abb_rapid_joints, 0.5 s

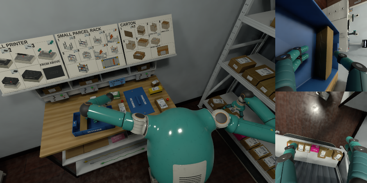R joints -42 64 66 130 -91 93 158, 199 -520 71, 0 0 -100, 87 50 0, 126, tips 0 -75 146, 12 74 147, -12 74 147. L joints 87 98 -91 109 -113 109 142, 313 604 55, -46 71 -53, -6 57 82, 67, tips 0 43 145, 12 -42 147, -12 -42 147. Torso joints 388. Base. Camera -365 265 1084, 67 -5 -74, -11 -99 -3
T_ROB_R: MoveAbsJ [-42.1,63.9,65.7,129.9,-91.0,92.8,157.8], vmax, fine, tool0;
T_ROB_R: g_MoveTo 126.1;
T_ROB_R: Set_thumb [0.0,-74.9,145.6];
T_ROB_R: Set_index [11.5,73.7,146.7];
T_ROB_R: Set_middle [-11.5,73.7,146.7];
T_ROB_L: MoveAbsJ [86.8,98.2,-90.7,108.6,-112.9,109.3,142.5], vmax, fine, tool0;
T_ROB_L: g_MoveTo 67.2;
T_ROB_L: Set_thumb [0.0,42.7,145.1];
T_ROB_L: Set_index [11.5,-41.5,146.8];
T_ROB_L: Set_middle [-11.5,-41.7,146.6];
Set_torso [388.1];
Set_base [0.0,0.0,0.0];

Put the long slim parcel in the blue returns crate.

T_ROB_R: Set_index [11.5,73.6,146.8];
T_ROB_R: Set_middle [-11.5,73.6,146.8];
T_ROB_L: MoveAbsJ [87.0,97.2,-90.2,109.3,-112.2,110.5,143.8], vmax, fine, tool0;
T_ROB_L: g_MoveTo 68.3;
T_ROB_L: Set_thumb [0.0,43.0,145.1];
T_ROB_L: Set_index [11.5,-41.9,146.8];
T_ROB_L: Set_middle [-11.5,-42.8,146.6];
